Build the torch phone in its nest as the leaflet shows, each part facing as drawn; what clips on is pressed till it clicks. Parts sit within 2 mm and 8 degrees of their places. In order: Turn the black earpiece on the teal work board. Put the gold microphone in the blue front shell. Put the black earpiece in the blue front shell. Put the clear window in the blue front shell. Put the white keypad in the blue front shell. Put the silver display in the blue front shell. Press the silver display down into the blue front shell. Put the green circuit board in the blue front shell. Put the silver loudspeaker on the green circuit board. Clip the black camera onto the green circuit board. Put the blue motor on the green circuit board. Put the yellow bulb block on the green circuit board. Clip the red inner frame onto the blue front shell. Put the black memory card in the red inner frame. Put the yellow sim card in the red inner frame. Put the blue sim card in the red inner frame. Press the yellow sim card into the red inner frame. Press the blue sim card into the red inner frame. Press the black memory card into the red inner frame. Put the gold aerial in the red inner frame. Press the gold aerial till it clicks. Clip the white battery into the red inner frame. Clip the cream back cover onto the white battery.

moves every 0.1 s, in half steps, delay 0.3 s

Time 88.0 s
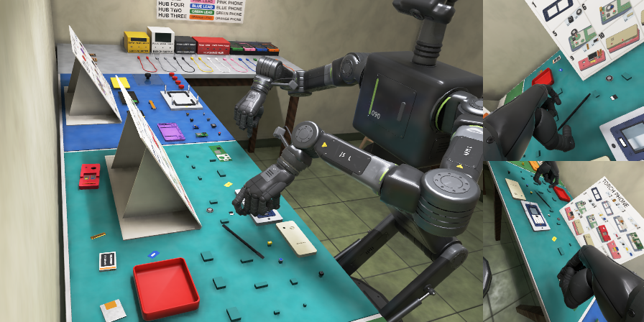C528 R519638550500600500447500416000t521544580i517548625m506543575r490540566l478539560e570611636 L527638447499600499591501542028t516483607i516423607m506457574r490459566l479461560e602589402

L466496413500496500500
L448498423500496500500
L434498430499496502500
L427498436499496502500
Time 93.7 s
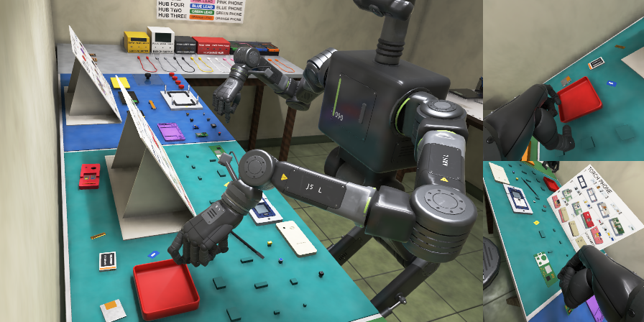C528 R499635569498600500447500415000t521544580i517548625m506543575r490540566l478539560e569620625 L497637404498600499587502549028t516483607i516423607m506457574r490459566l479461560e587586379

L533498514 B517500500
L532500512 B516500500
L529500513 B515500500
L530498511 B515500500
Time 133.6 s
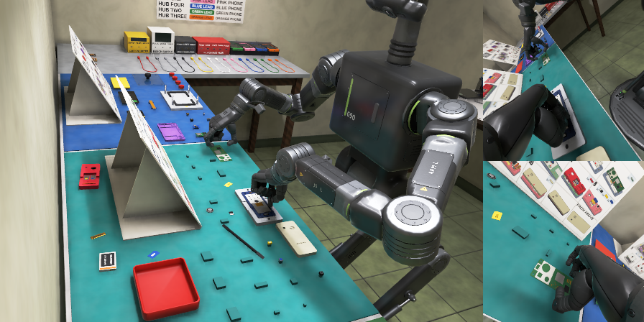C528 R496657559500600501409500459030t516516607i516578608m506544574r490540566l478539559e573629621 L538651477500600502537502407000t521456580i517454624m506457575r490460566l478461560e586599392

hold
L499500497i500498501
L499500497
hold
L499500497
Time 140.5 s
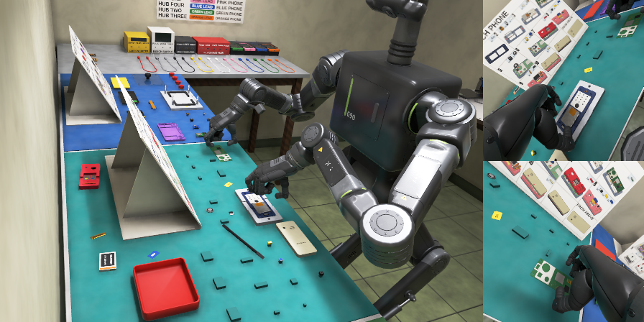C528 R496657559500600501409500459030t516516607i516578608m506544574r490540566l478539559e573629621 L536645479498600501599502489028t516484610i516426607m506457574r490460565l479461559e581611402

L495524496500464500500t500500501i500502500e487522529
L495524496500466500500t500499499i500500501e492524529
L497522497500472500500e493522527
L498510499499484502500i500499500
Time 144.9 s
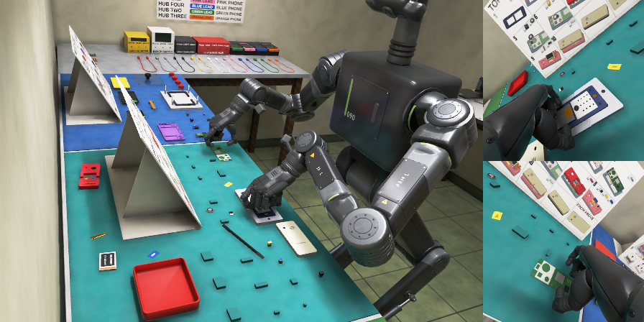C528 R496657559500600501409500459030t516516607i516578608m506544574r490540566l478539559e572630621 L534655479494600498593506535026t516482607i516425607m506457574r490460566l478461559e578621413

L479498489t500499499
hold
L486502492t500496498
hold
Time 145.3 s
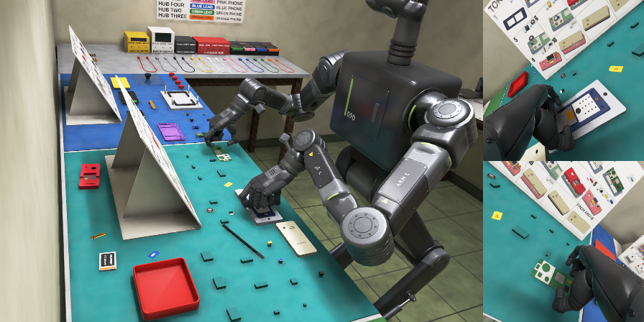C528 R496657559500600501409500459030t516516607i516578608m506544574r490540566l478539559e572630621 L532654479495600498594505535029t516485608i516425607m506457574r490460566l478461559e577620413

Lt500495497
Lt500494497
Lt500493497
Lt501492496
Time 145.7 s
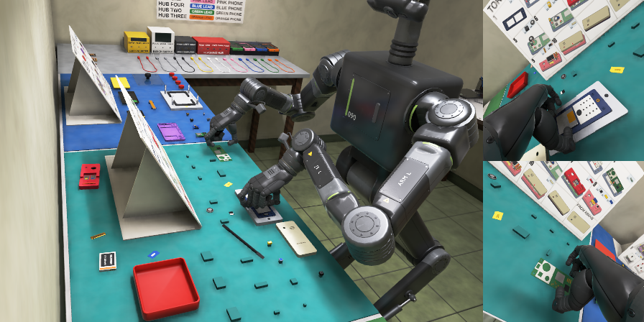C528 R496656559500600501409500459030t516516607i516578608m506544574r490540566l478539559e572630621 L531654479495600498594505535031t516487608i516425607m506457574r490460566l478461559e577620412

hold
Lt501492496
Lt501491495
Lt501491495
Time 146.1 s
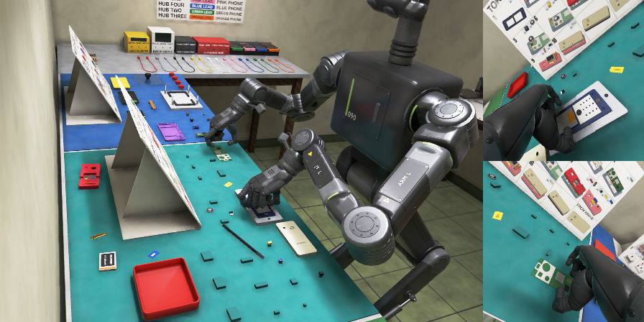C528 R496656559500600501409500459030t516516607i516578608m506544574r490540566l478539559e572630621 L532654479495600498594505535030t516486608i516425607m506457574r490460566l478461559e577620412

Lt501490494
hold
Lt501491494
Lt501491494
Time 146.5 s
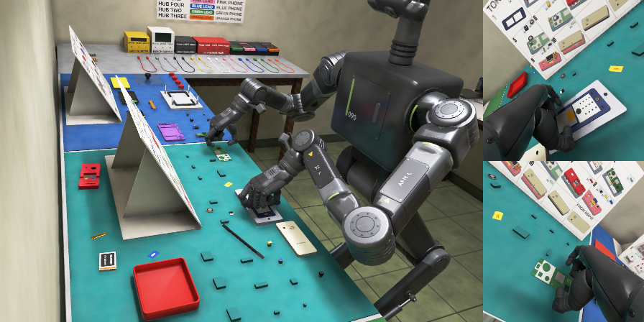C528 R496656559500600501409500459030t516516607i516578608m506544574r490540566l478539559e572630621 L532654479495600498594505534028t517484608i516425607m506457574r490460566l478461559e578620412

hold
Lt501491493
L478500491
hold
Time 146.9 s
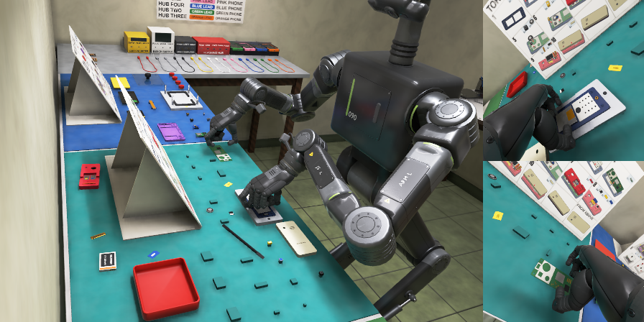C528 R496656559500600501409500459030t516516607i516578608m506544574r490540566l478539559e572630621 L533654479496600498594505534027t517483607i516425607m506457574r490460566l478461559e578620412

hold
hold
L483498493
L491498496
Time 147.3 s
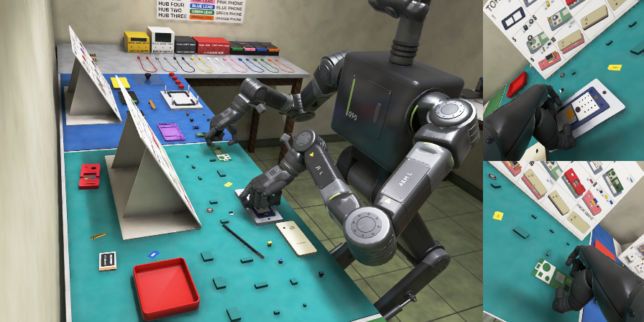C528 R496656559500600501409500459030t516516607i516578608m506544574r490540566l478539559e572630621 L533655479496600498594505534026t517482607i516425607m506457574r490460566l478461559e578620412

L496498498
L498496499t500494494
L496496498t500496495
Lt500498497
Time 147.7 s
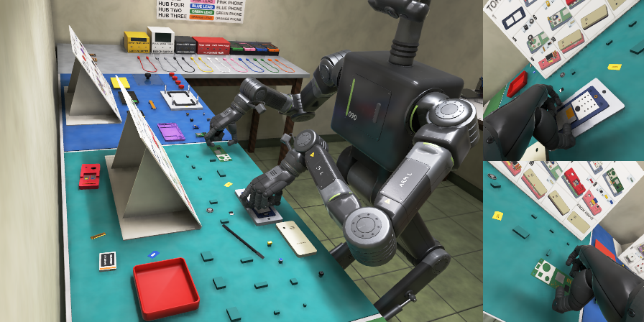C528 R496656559500600501409500459030t516516607i516578608m506544574r490540566l478539559e572630621 L533655479495600498594505534024t518480606i516425607m506457574r490460566l478461559e578621413

Lt499500498
Lt499501499
Lt498501499
Lt498502499
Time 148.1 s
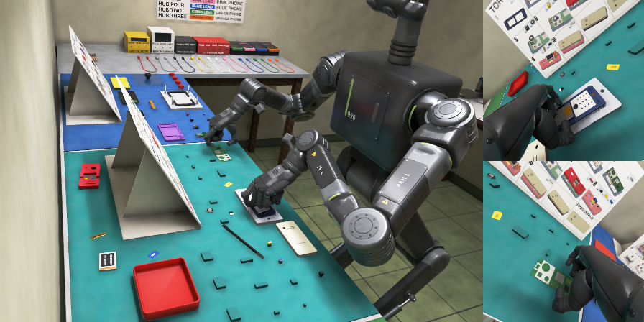C528 R496657559500600501409500459030t516516607i516578608m506544574r490540566l478539559e572630621 L534654480494600498594506535020t518475603i516425607m506457574r490460566l478461559e578621413

Lt498502499
hold
Lt499502499
Lt499502500
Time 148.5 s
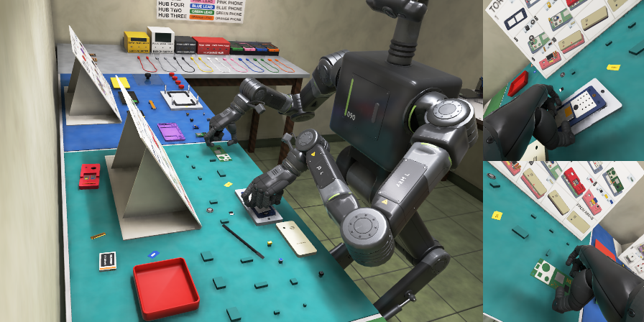C528 R496657559500600501409500459030t516516607i516578608m506544574r490540566l478539559e572630621 L534654480494600498594506535021t518477604i516425607m506457574r490460566l478461559e578621413

L497500497t499503500
L497502497t499503500
L499502497
L501504498t500502500
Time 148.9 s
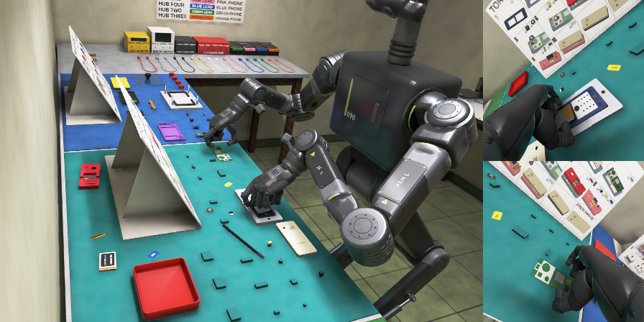C528 R496657559500600501409500459030t516516607i516578608m506544574r490540566l478539559e572630621 L534654480494600498593506535022t517478604i516425607m506457574r490460566l478461559e578621413

hold
L503502499t499502500
Lt499501501
L503500499
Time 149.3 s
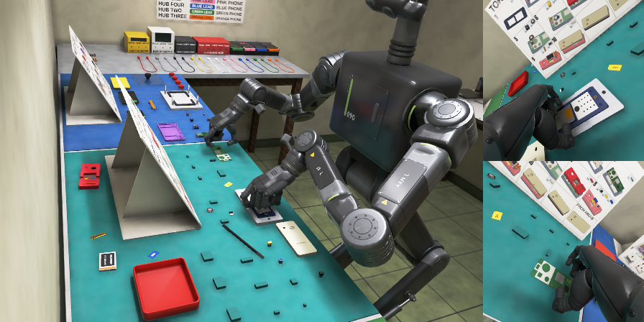C528 R496657559500600501409500459030t516516607i516578608m506544574r490540566l478539559e572630621 L533655479494600498593506535024t517480605i516425607m506457574r490460566l478461559e578621413

L504500500
hold
L504500500
L506500502
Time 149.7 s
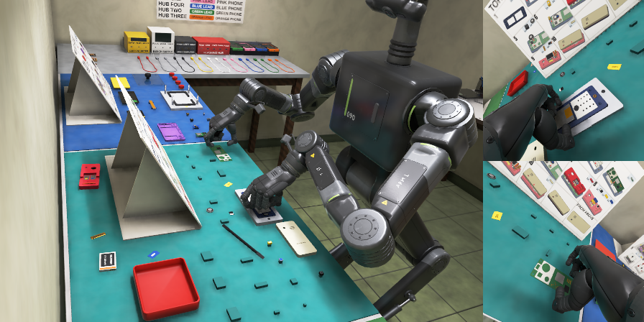C528 R496657559500600501409500459030t516516607i516578608m506544574r490540566l478539559e572630621 L534655480494600498593506535026t516481606i516425607m506457574r490460566l478461559e578621413

hold
hold
hold
Lt501501500
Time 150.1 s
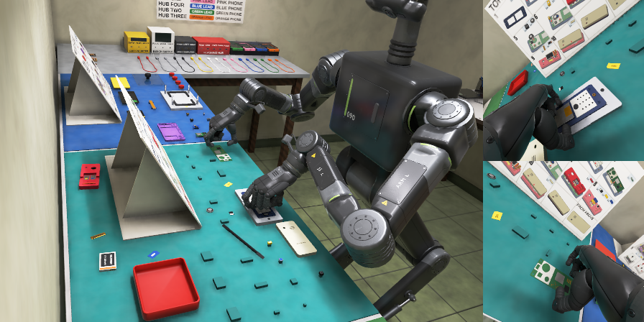C528 R496657559500600501409500459030t516516607i516578608m506544574r490540566l478539559e572630621 L534655480494600498593506535025t516481606i516425607m506457574r490460566l478461559e579622413

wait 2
L501498498
L501496498
L501494498
L499494497
hold
L501498498
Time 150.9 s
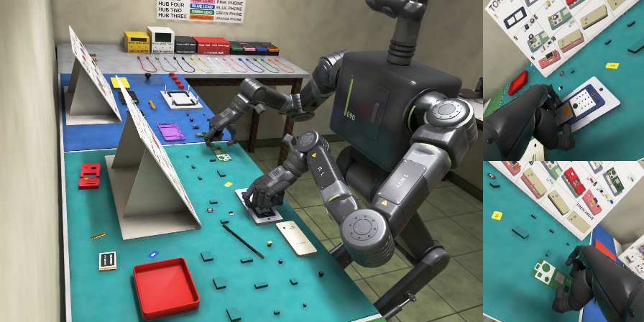C528 R496657559500600501409500459030t516516607i516578608m506544574r490540566l478539559e572630621 L535655480494600498593506535026t517482606i516425607m506457574r490460566l478461559e578622413

L501498498
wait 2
L497498497
L495498496
L495500496
L497500497
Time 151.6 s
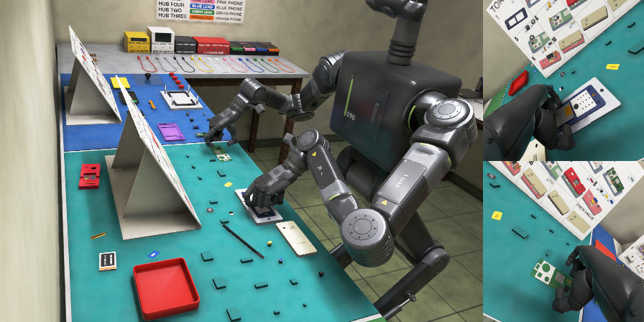C528 R496657559500600501409500459030t516516607i516578608m506544574r490540566l478539559e572630621 L535654480494600498593506535026t517482606i516425607m506457574r490460566l478461559e578622413

hold
hold
hold
hold
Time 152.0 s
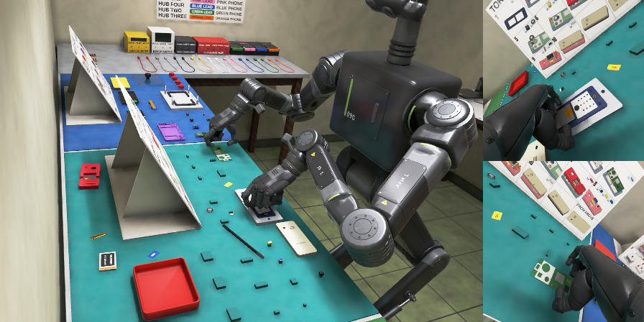C528 R496657559500600501409500459030t516516607i516578608m506544574r490540566l478539559e572630621 L534654480494600498593506535026t517482606i516425607m506457574r490460566l478461559e578621413

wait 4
L499500497
L501502498
hold
hold
L500500500
L500502500
hold
hold
L501500498
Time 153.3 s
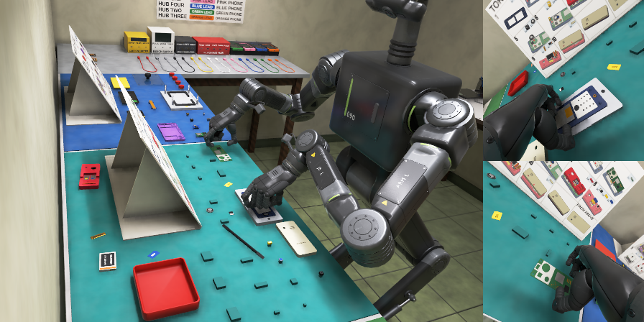C528 R496657559500600501409500459030t516516607i516578608m506544574r490540566l478539559e572630621 L534655480494600498593506535026t517482606i516425607m506457574r490460566l478461559e578622413

hold
L500502496
hold
L501498498
Lt500499500
Lt499499500
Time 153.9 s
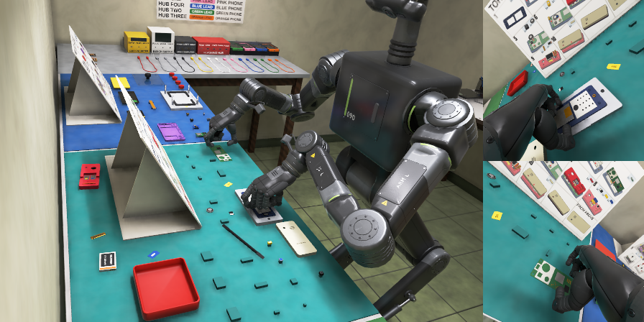C528 R496657559500600501409500459030t516516607i516578608m506544574r490540566l478539559e572630621 L534655480494600498593506535026t517482606i516425607m506457574r490460566l478461559e579622413

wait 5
L499500497
hold
hold
L499498497
hold
hold
L499498497
hold
L497500497
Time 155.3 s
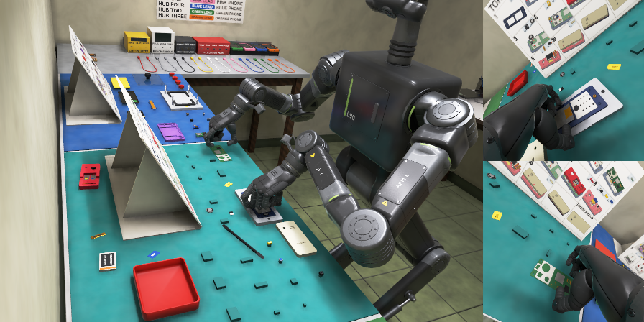C528 R496657559500600501409500459030t516516607i516578608m506544574r490540566l478539559e572630621 L534655480494600498593506535025t516481606i516425607m506457574r490460566l478461559e578622413

hold
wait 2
L498498499
hold
L499498497
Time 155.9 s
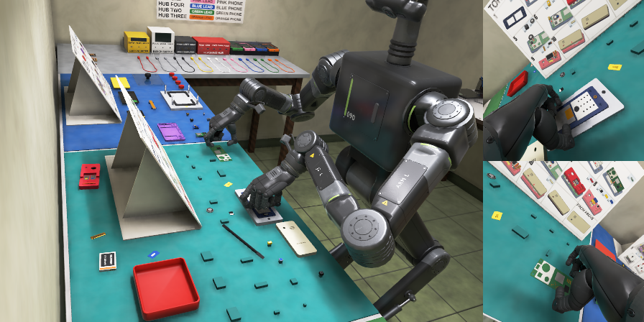C528 R496657559500600501409500459030t516516607i516578608m506544574r490540566l478539559e572630621 L533655479494600498593506535025t516481606i516425607m506457574r490460566l478461559e579622413

hold
hold
hold
hold
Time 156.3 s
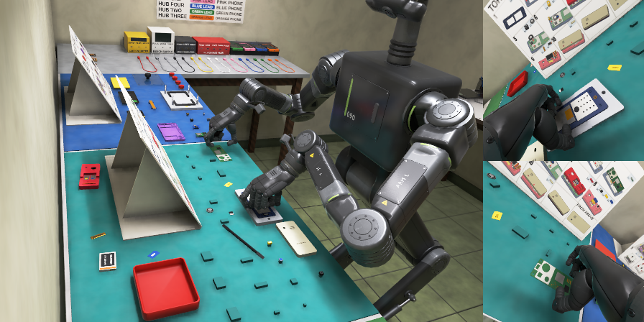C528 R496657559500600501409500459030t516516607i516578608m506544574r490540566l478539559e572630621 L533655479494600498593506535026t516481606i516425607m506457574r490460566l478461559e578622413

hold
Lt500501500
hold
hold
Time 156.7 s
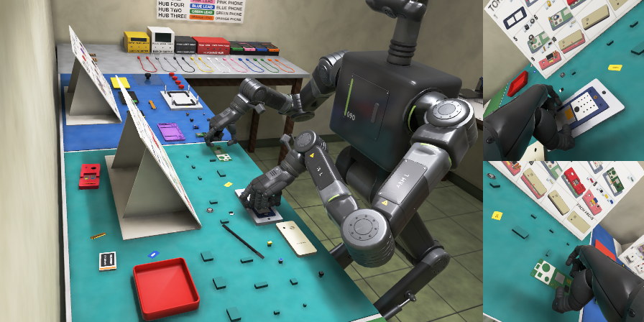C528 R496657559500600501409500459030t516516607i516578608m506544574r490540566l478539559e572630621 L533655479494600498593506535026t516482606i516425607m506457574r490460566l478461559e578622413

L503500499t500499500
L503498499t500499500
L503494499
L501486498
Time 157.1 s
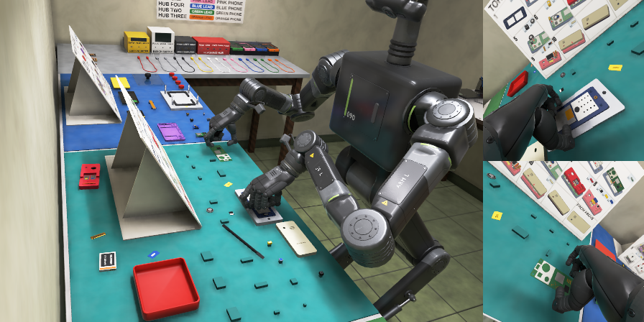C528 R496657559500600501409500459030t516516607i516578608m506544574r490540566l478539559e572630621 L533655479494600498593506535026t516482607i516425607m506457574r490460566l478461559e578622413

L500478500
L502466494500506500500
L506454485500512500500
L508460482500512500500
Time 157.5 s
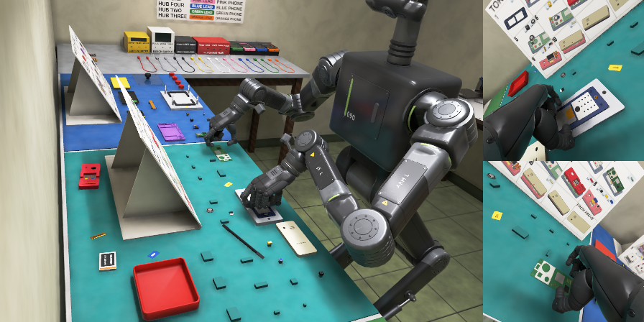C528 R496657559500600501409500459030t516516607i516578608m506544574r490540566l478539559e572630621 L533654479494600498593506535026t516482606i516425607m506457574r490460566l478461559e578621413

L505478489
L502494496
L499500497500502500500
hold
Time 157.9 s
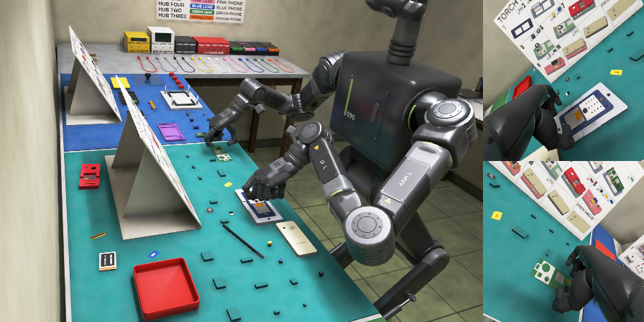C528 R496657559500600501409500459030t516516607i516578608m506544574r490540566l478539559e572630621 L534647477494600498595506530026t516482606i516425607m506457574r490460566l478461559e578618410

hold
R502500496 L510498481500512500500t500497500i500503500
R502502496 L520498463501526498500t501491500i501509500e545472441
R502502494 L528498451501534498500t501492500i500504500e563462425
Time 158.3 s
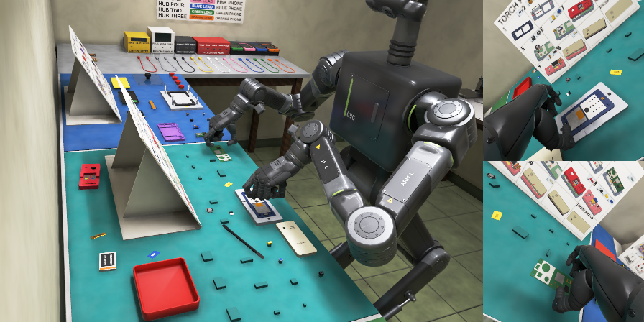C528 R496657559500600501409500459030t516516607i516578608m506544574r490540566l478539559e572630621 L534646477494600498596506528026t516482606i516425607m506457574r490460566l478461559e578618410

R502502494 L528498451501536498500t500499499m500500498r500500499l501500499
R502502496 L528500451501536498500t500504500i500502500m500500501r500500501l501500500
R502502496 L527498453501536498500t501500500i500505500m500500501
R502504496 L529498454501536498500t501497500r500500501
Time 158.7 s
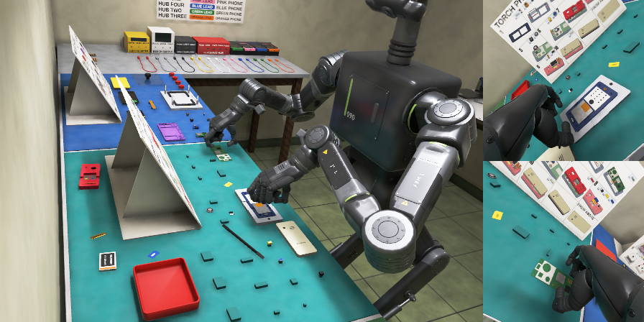C528 R496657559500600501409500459030t516516607i516578608m506544574r490540566l478539559e573630621 L537646472495600499598506517018t517477607i517430608m506457574r490460566l478461559e585613400

R502504496 L527498453500536500500i500504500
R502504496 L527498453500536500500t500496500
R502502496 L527498453501536498500t500497500i500502500
R502502496 L527498453501536498500t500497500
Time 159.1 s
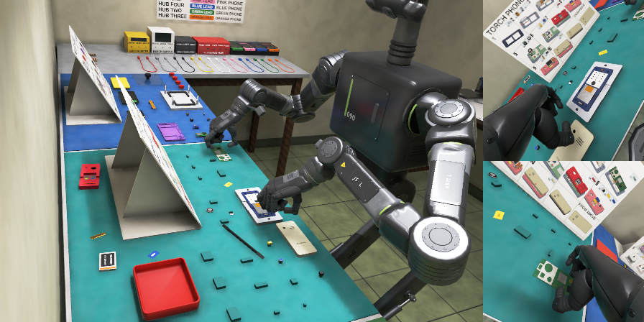C528 R496658558500600501409500459030t516516607i516578608m506544574r490540566l478539559e573630620 L543646460496600500599504489015t517475606i517434608m506457574r490460566l479461559e601605388

R500504496 L524498454501534498500t499501500i500502500r500500499
R500504496 L527500453499534497500t500500499i501503499m500500497r500500498l500500498
R500504496 L525500452499536497500t500501500i500501500m500499500r500499500l500500501
R501502498 L525500452501536498500t500498499i500502499m500500499r500500499l500500499
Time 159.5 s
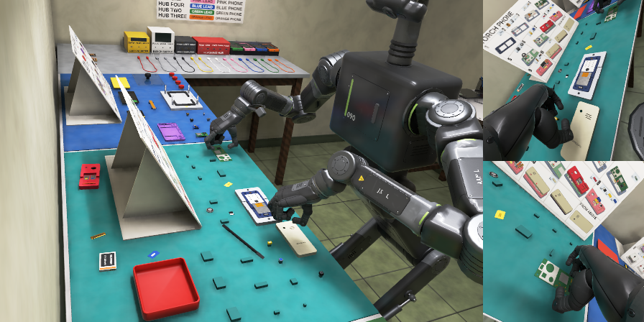C528 R497659557500600501409500459030t516516607i516578608m506544574r490540566l478539559e573631620 L548646451496600501595504468010t518472606i518436608m506457574r490460566l479461559e617596381

R500504500 L526498450501536498500t500498500i499499500m500500502r500500501l500500501
R500504500 L528502451500536500500i500499500m500500501
R498504499 L526506455500536500500t500499501
R498504499 L523510456500536500500
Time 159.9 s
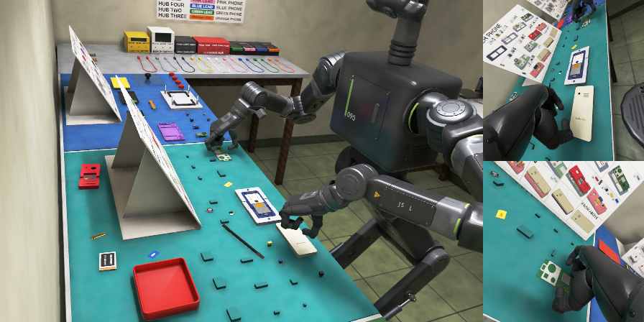C528 R497660557500600501409500459030t516516607i516578608m506544574r490540566l478539559e574631620 L553646440498600501582502443009t517471606i518438608m506456573r490460566l479461559e629588378

R498504499 L523514456499536497500
R500506500 L523516456499536497500
R500506500 L523516457500536500500
L523514456500536500500
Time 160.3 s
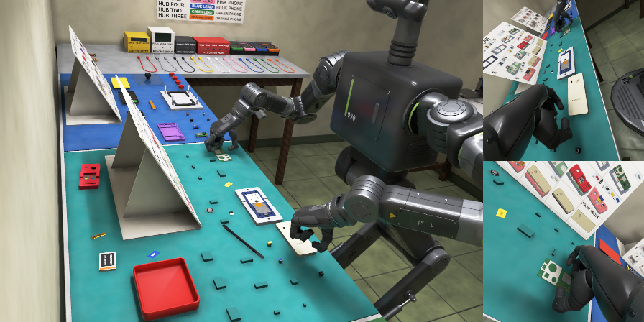C528 R497661557500600501409500459030t516516607i516578608m506544574r490540566l478539559e574631619 L558647430498600502566502425008t517469606i518437608m506456574r490460566l479461559e637583379

R497504501 L522512459500534500500
L514508473500522500500
L505504489500510500500
R500500500
